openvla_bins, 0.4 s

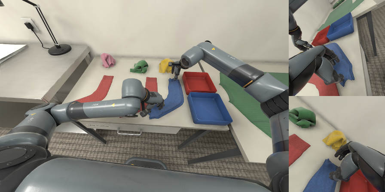R 209 -144 672, 0 61 79, 7 -79 61, 51, tips 16 13 124, 27 81 124, 6 81 125, -16 81 121. L 55 70 530, 0 61 79, -89 36 -28, 41, tips 17 -18 124, 26 -75 125, 6 -76 125, -15 -76 121. Base. Head 6 52. Camera 1314, 0 -62 -79

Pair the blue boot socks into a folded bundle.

128 119 117 128 128 128 152 128 126 128 128 130 128 128 130 128 128 130 128 128 128 128 128 128 128 110 128 128 128 128 128 128 128 128 128 128 128 128 128 128 128 128 128
